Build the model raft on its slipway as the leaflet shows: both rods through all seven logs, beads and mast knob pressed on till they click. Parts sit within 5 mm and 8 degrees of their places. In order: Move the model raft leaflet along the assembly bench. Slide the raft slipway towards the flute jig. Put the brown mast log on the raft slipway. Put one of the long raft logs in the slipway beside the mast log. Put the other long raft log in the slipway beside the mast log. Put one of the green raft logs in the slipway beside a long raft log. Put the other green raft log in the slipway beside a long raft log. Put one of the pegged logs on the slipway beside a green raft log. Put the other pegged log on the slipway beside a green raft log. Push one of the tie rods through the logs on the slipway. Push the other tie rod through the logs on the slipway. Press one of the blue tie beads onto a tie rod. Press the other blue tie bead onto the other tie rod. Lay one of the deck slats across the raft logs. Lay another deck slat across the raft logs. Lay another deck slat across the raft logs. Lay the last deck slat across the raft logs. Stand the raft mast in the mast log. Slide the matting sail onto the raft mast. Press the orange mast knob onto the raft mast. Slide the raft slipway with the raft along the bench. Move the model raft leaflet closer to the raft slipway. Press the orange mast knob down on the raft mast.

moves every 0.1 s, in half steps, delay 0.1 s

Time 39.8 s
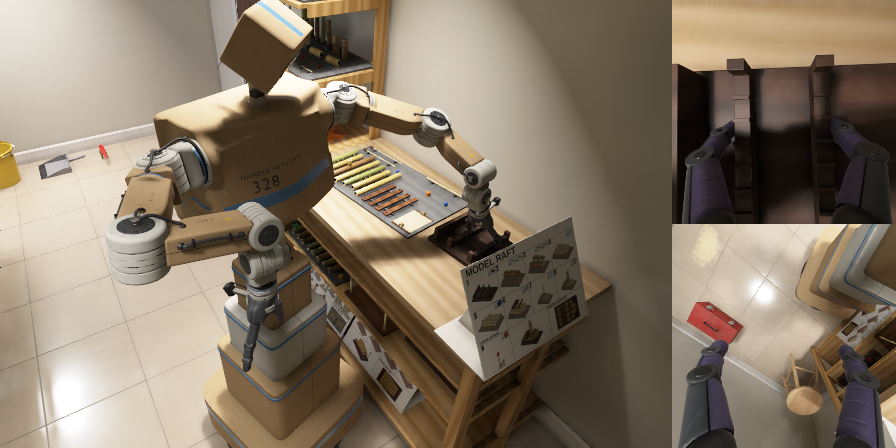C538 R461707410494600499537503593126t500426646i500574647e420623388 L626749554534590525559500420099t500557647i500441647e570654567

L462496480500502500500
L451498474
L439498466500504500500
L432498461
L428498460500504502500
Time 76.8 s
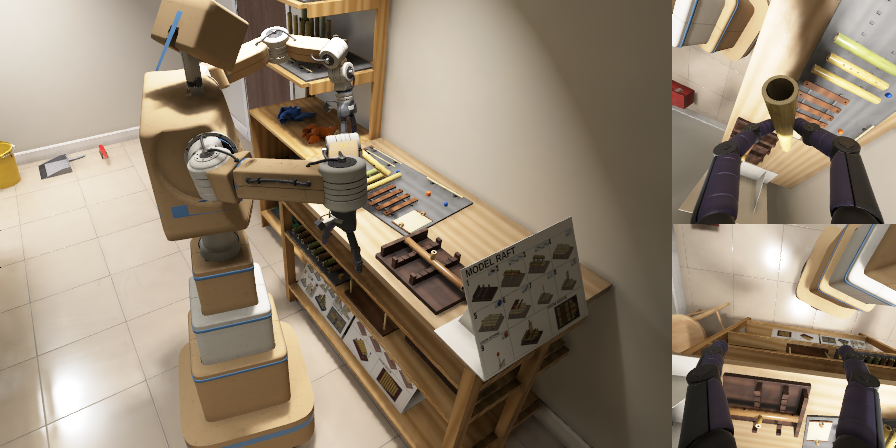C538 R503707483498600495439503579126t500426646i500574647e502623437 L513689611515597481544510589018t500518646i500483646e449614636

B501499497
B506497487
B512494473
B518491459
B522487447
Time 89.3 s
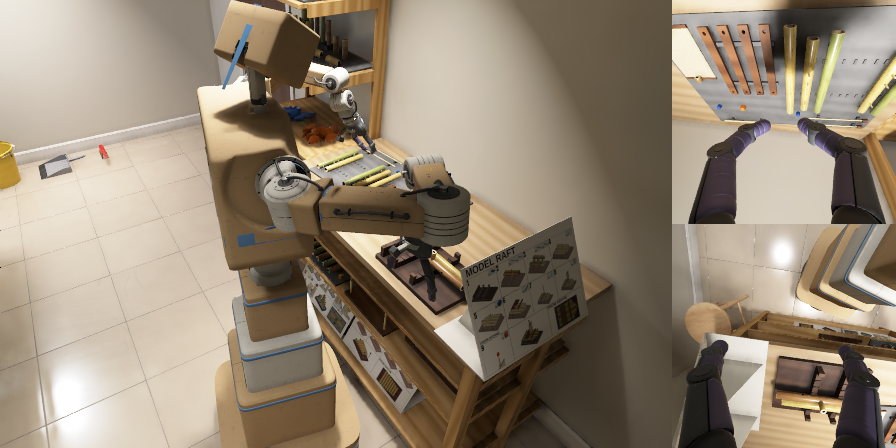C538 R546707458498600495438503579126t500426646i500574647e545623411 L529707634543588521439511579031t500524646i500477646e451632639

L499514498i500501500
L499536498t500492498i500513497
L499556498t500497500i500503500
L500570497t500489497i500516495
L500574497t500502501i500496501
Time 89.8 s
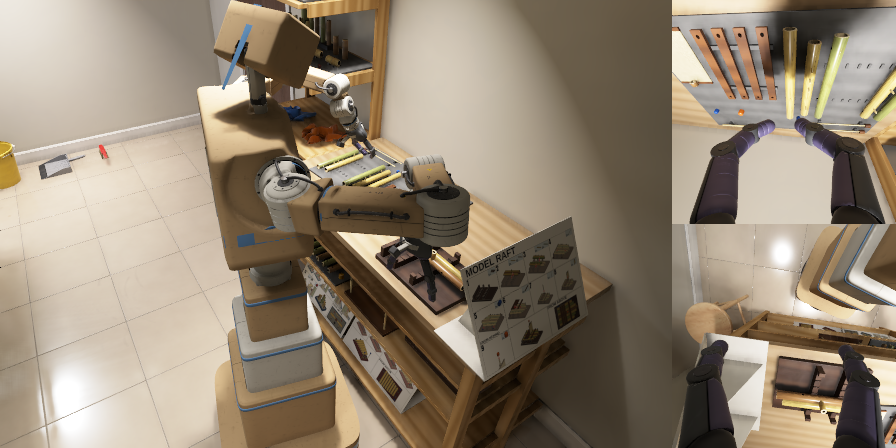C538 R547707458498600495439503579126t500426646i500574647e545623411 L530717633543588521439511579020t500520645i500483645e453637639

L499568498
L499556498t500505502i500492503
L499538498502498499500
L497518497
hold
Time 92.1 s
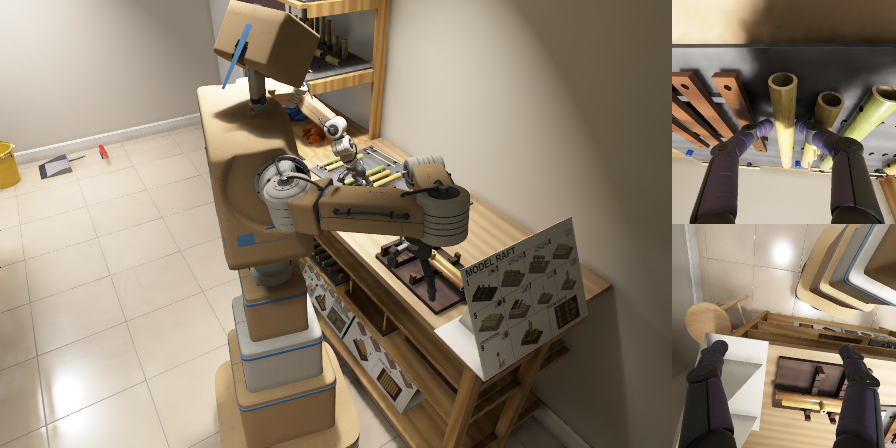C538 R546707457498600495439503579126t500426646i500574647e545623411 L530751634543588522439510578024t500521646i500480647e460653634

hold
Lt500495500i500505500
hold
Li500502500
Lt500490496i500518493
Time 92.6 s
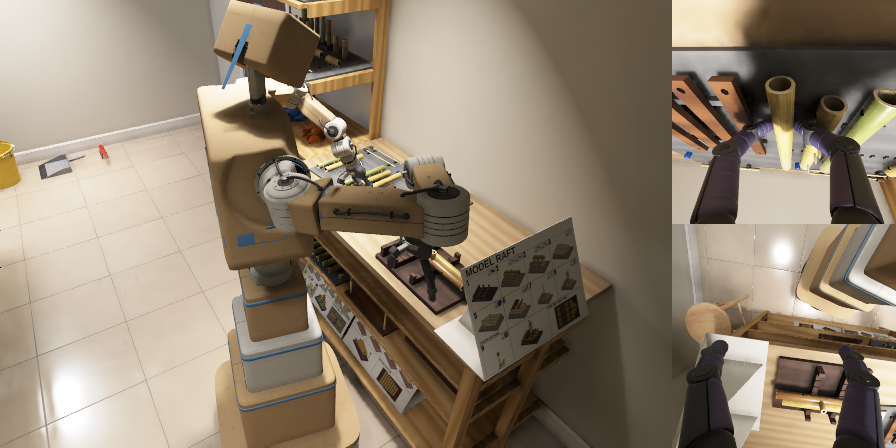C538 R546707457498600495439503579126t500426646i500574647e545623411 L530751634543588522439510578021t500518646i500480648e460653634

Lt500479489i500534482
Lt500474486i500539476
Lt500480490i500531484
Lt500487495i500522491
L497490497t500488495i500521491
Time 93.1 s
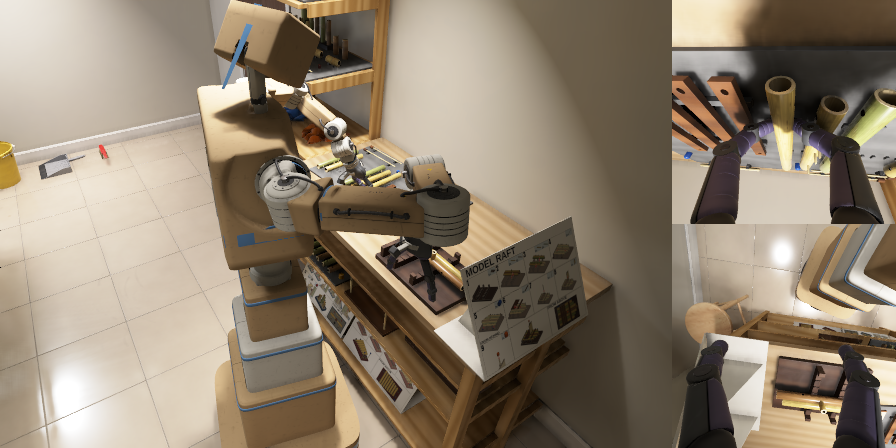C538 R547707458498600495439503579126t500426646i500574647e545623411 L530751634543588522439510578018t500517645i500483646e460653634

L499480498
L499464498
L499452498
L500436497
L499418498t500485494i500523490
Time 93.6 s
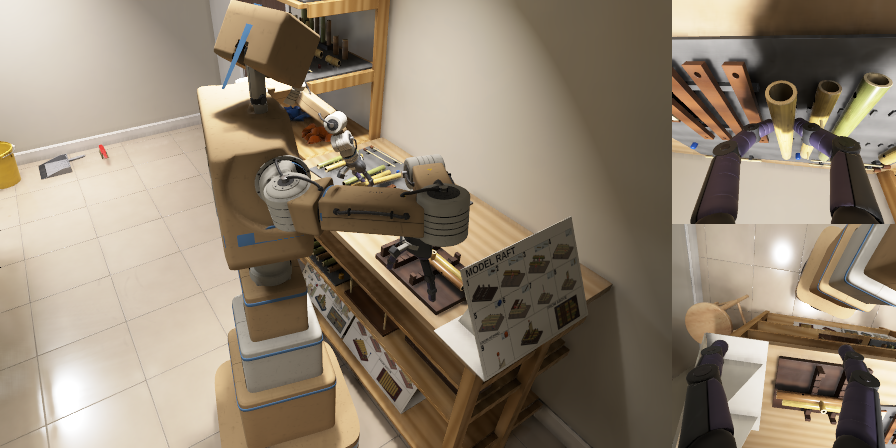C538 R547707458498600495439503579126t500426646i500574647e545623411 L530741634543588522439510578018t500518646i500483646e457648636

L500418497t500482492i500527487e493458511
L499434496t500479490i500531484
L499458498t500476488i500535481
L499478498t500473486i500538477
Lt500475487i500537478
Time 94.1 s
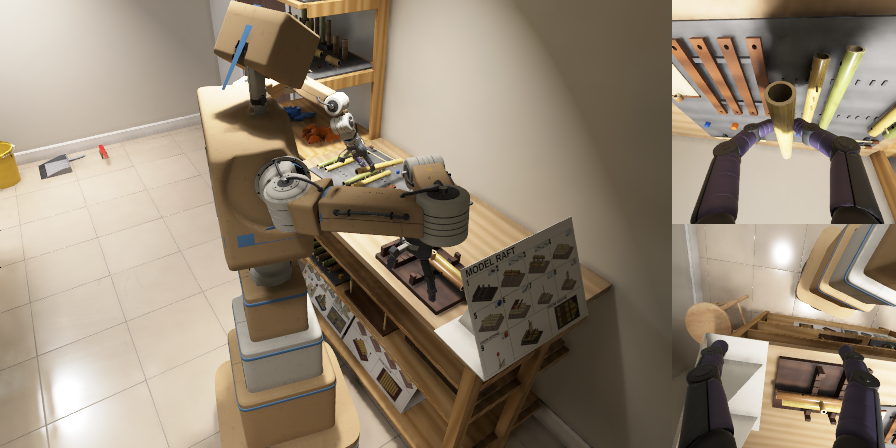C538 R546707457498600495439503579126t500426646i500574647e545623411 L530727633543588522439511578017t500517645i500483646e455641638

Lt500481491i500530485
Lt500487495i500521491
L499486498
L499464498t500487495
L497440497i500520492
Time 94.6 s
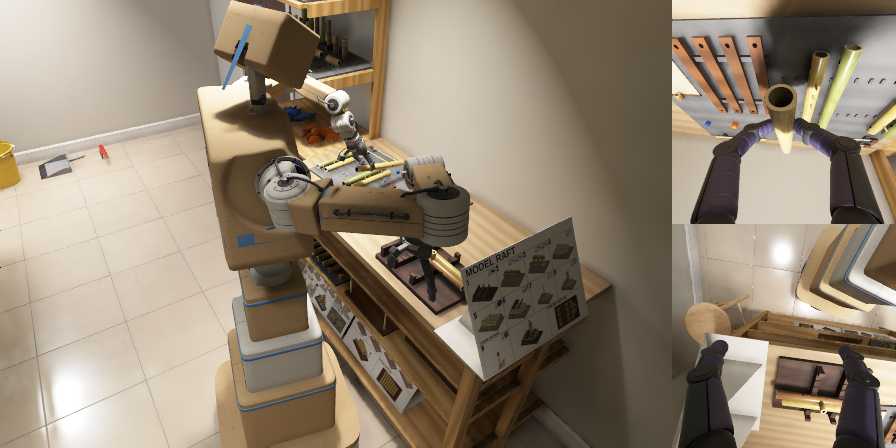C538 R547707458498600495439503579126t500426646i500574647e545623411 L530724634543588522439510578018t500518645i500483646e454639638

L499418496500502500500t500485494i500522490
L504406483501508502500
L507408462500520503500t500482492i500527487
L516420439500534506500t500479490i500531484
L524446414498546510500t500476488i500535481e541466486
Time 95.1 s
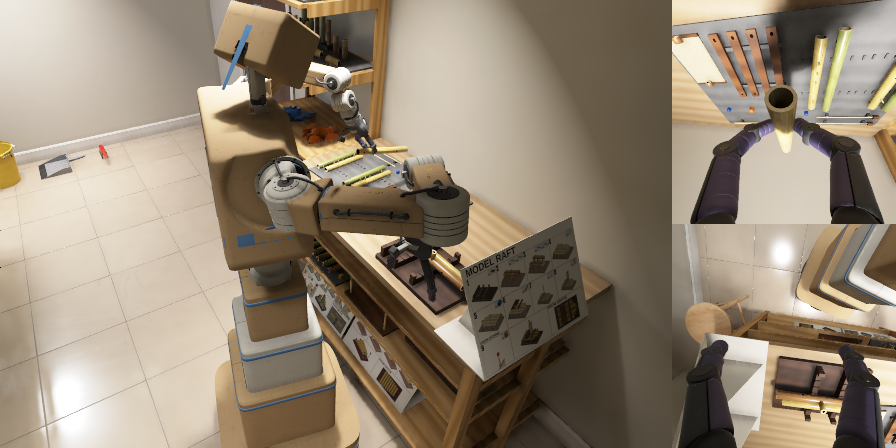C538 R546707458498600495439503579126t500426646i500574647e545623411 L532703626544588516450510586018t500517645i500483646e454631639

L530466399496554511500t500473486i500538477
L530476396496556511500t500471484i500542474
L530478396498556510500
L532478395498558510500t500474486i500539477
L530478396501558510500t500479490i500532483
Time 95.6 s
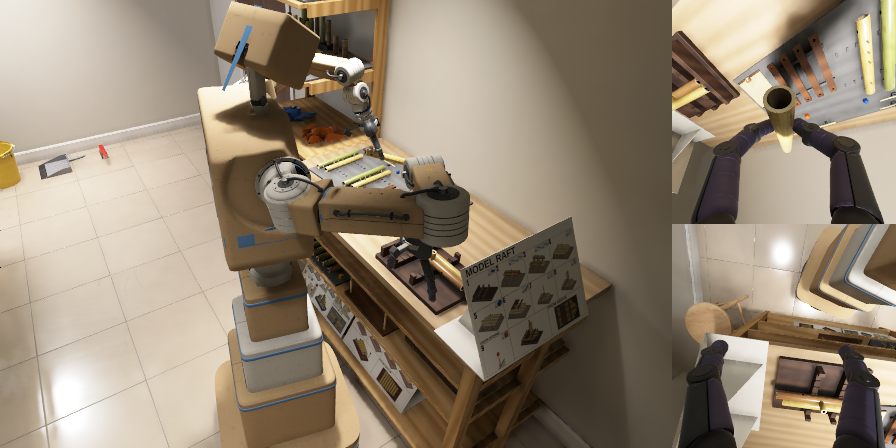C538 R547707457498600495439503579126t500426646i500574647e545623411 L539697602539592495492509599017t500516645i500483646e466626634

L529480395501558510500t500486494i500523490
L530480396502556509500t500488495i500520491
L532478395502556509500e579466426
L528480400502552509500t500487495e571458419
L525482408504550507500e564464415
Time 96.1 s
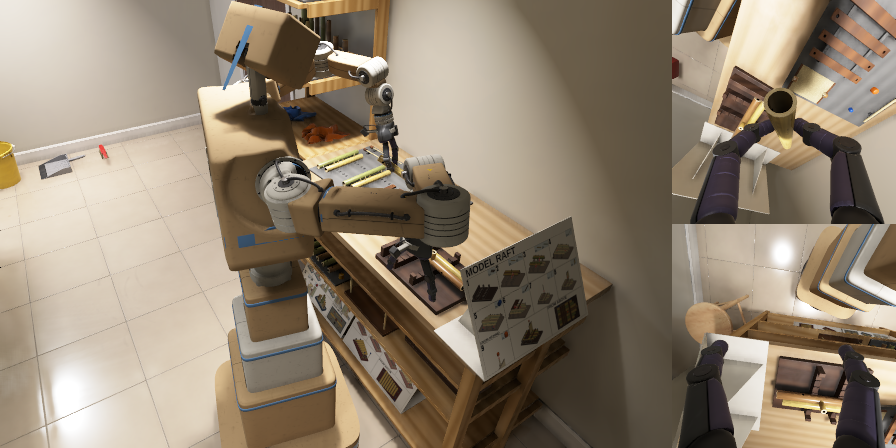C538 R547707457498600495439503579126t500426646i500574647e545623411 L548692571521596479547509588018t500518645i500483646e489618615

L520484425502542506500i500520492e550478423
L514488446501528504500
L507492468501518502500
L501494489
hold
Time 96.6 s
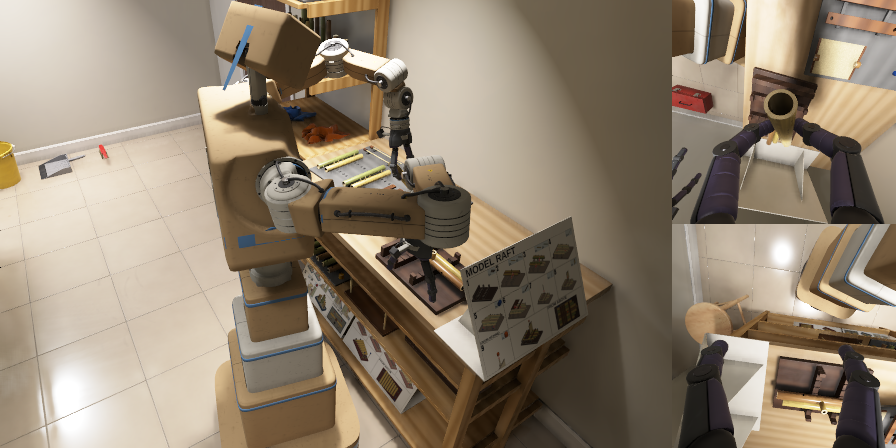C538 R547707457498600495439503579126t500426646i500574647e545623411 L552690558512597477567509574018t500518645i500483646e497614602

hold
hold
L497498500
hold
L496500501
hold
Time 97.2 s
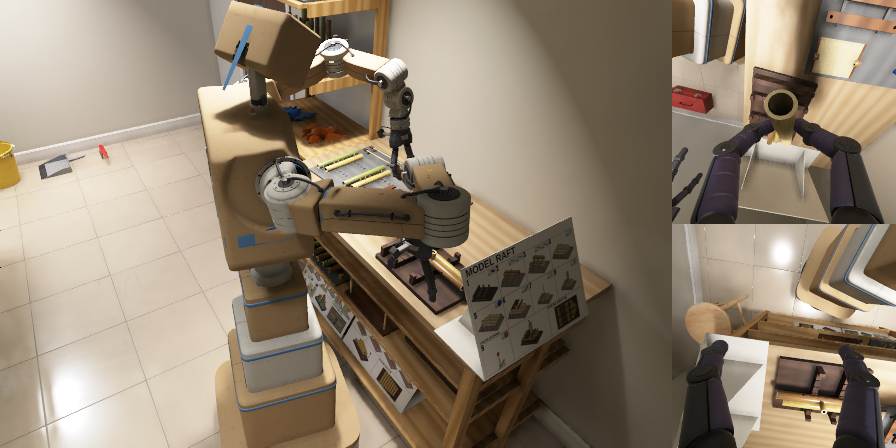C538 R547707457498600495439503579126t500426646i500574647e545623411 L552690558512597477566509574018t500518645i500483646e497614602

hold
hold
B500500496
B499499483
B498498465
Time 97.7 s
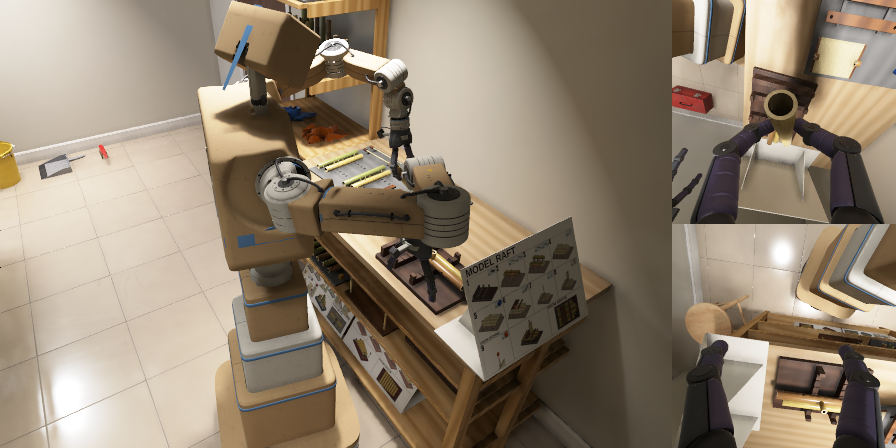C538 R546707457498600495439503579126t500426646i500574647e545623411 L552690558512597477567509574018t500518645i500483646e498614601

L496496498 B497498450
B497497442
B497497439
B497497444
B497498458
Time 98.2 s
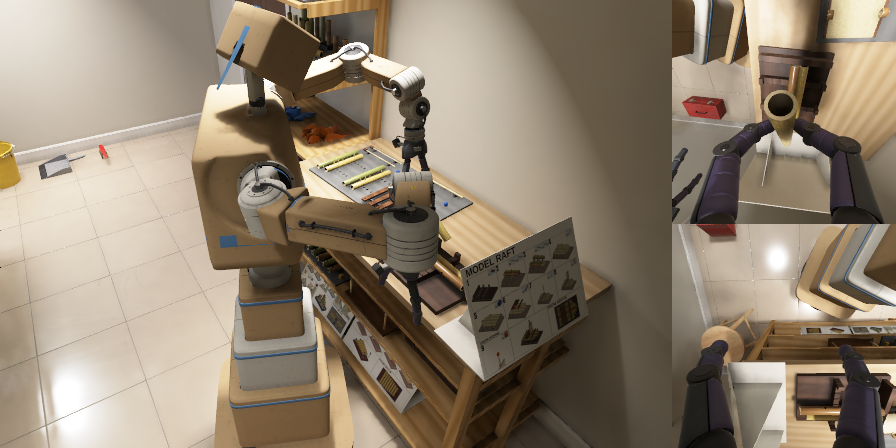C538 R535707436497600496456503590126t500426646i500574647e522623390 L560690534507597475580509559018t500518645i500483646e517614587

B498499475
hold
hold
hold
hold
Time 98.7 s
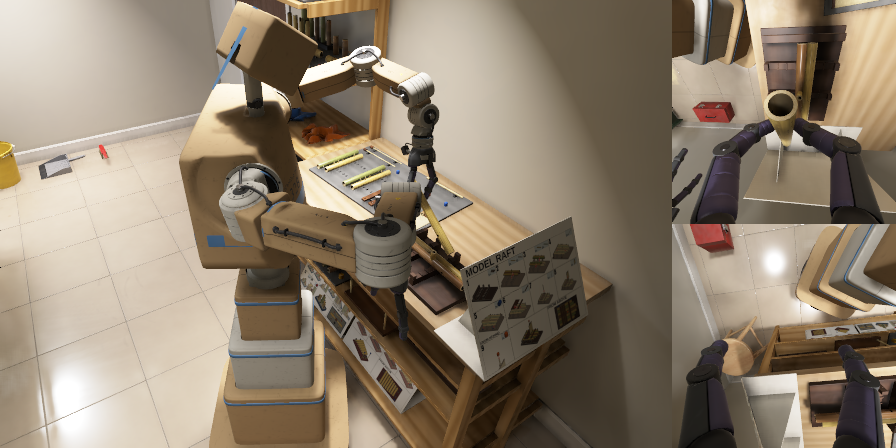C538 R530707431496600496462503592126t500426646i500574647e517623387 L562690527505597475584509554018t500518645i500483646e521614584

hold
hold
hold
L498516503
L498536503
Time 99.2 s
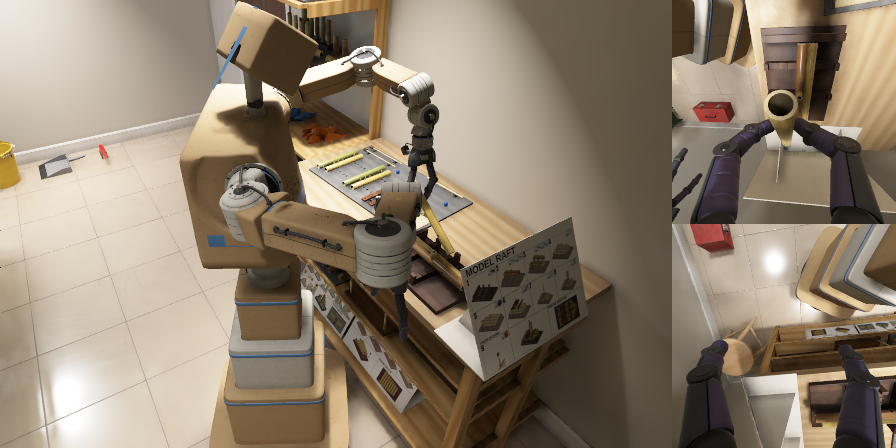C538 R530707431496600496462503592126t500426646i500574647e517623387 L562690527506597475584509554018t500518645i500483646e521614584

L498556503
L498568503498498499500
L498572503t500485494i500522491
L498566503t500481492i500527488
L498554503499500502500t500478490i500531484
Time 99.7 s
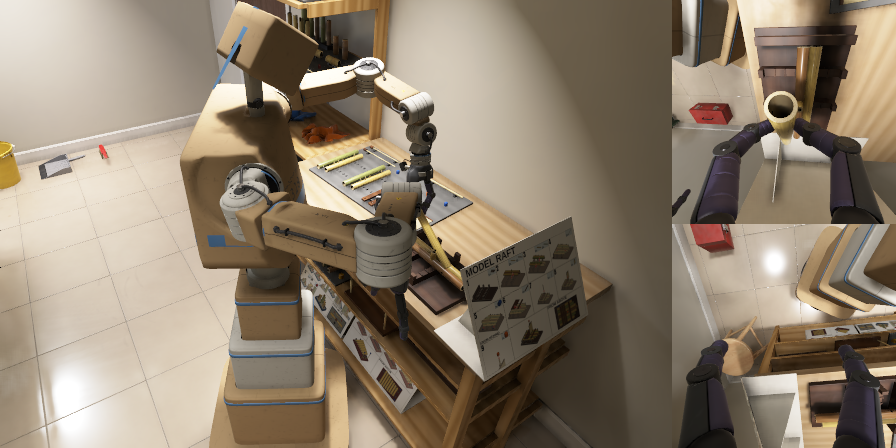C538 R530707431496600496462503592126t500426646i500574647e517623387 L562705528505597475583510555018t500518645i500483646e522624584

L496538502t500476488i500535481
L496516502t500477489i500533482
L496504502t500483493i500525489
Lt500487495i500520492
hold
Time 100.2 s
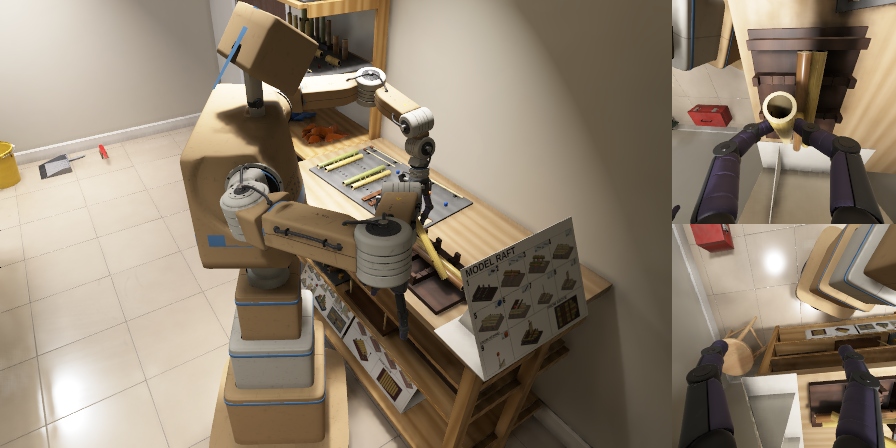C538 R530707431496600496462503592126t500426646i500574647e517623387 L562715528504597474583511555018t500517645i500483646e523630584

hold
hold
hold
L497496501
hold
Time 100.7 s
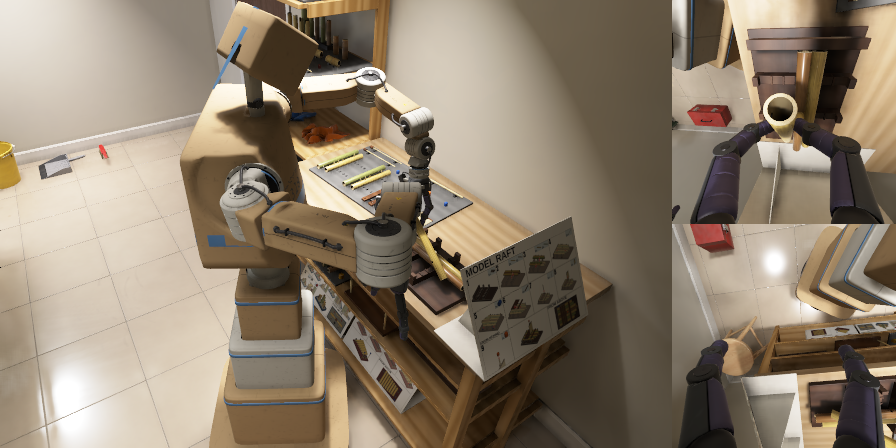C538 R530707431496600496462503592126t500426646i500574647e517623387 L562715528505597474583511555018t500517645i500483646e523629584

hold
hold
L498502503493498495500
L498506503485498490500
L495512504479498485500
L494514505474498482500
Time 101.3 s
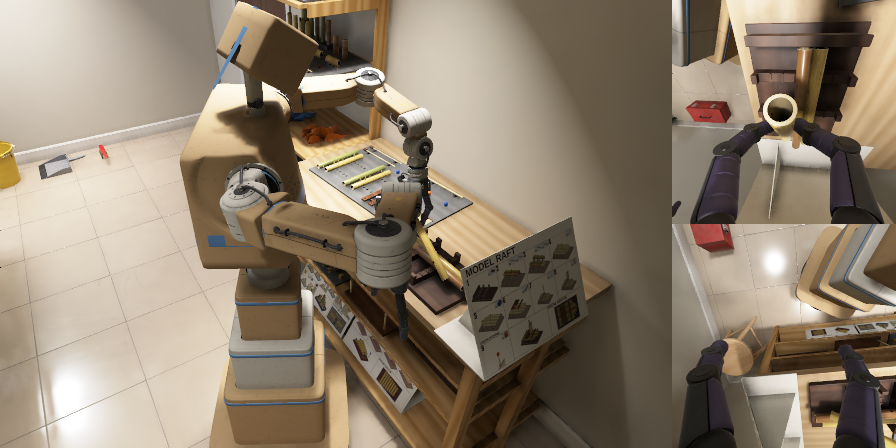C538 R530707431496600496462503592126t500426646i500574647e517623387 L562715528508595470583510555018t500517645i500483646e522631588

L494516505472496484500t500483493i500525489
L495516504472496484500t500485493i500522490
L496512502479498485500t500486494i500521491
L498508503484498489500t500485494i500522491
Lt500486494i500521491
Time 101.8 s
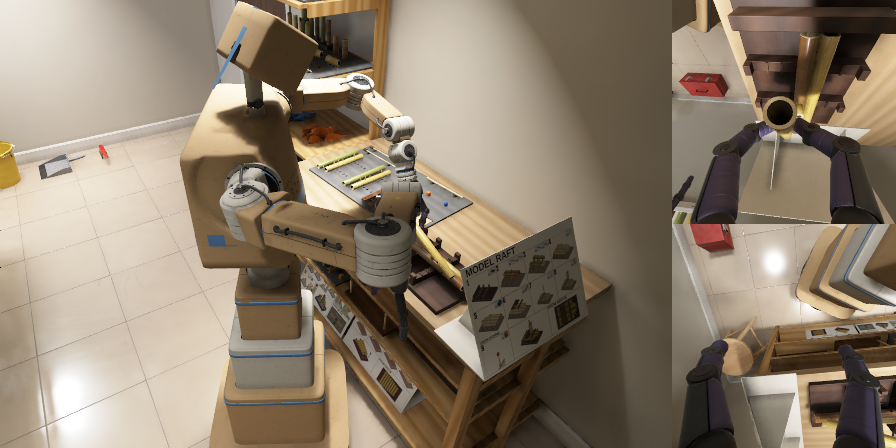C538 R530707431496600496462503592126t500426646i500574647e517623387 L562720528523583449583511555018t500517645i500483646e514643606

Lt500487495i500520492
hold
hold
L497516501495500497500
L494534501492502494500
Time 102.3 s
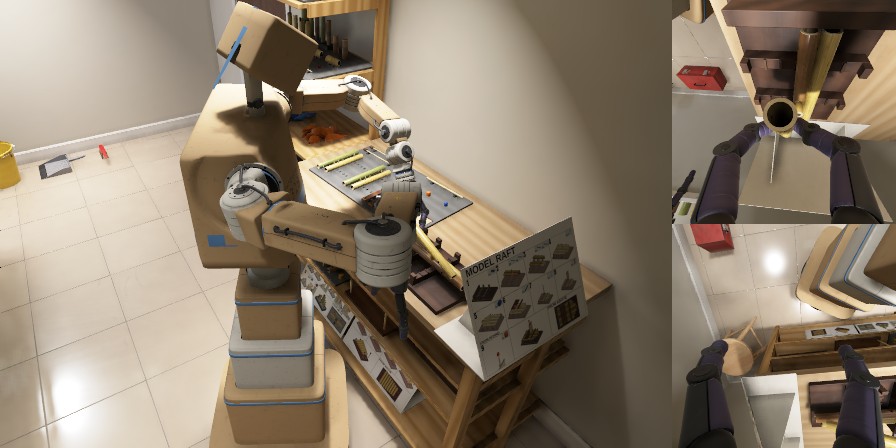C538 R530707431496600496462503592126t500426646i500574647e517623387 L562720528524581447583511555018t500518645i500483646e513643606

L494540501493502495500t500485493i500522490
L497540501495500497500t500486495i500520492e495526497
L498536499e502518489
L496534499e501522488
L497532501t500486494e501522488
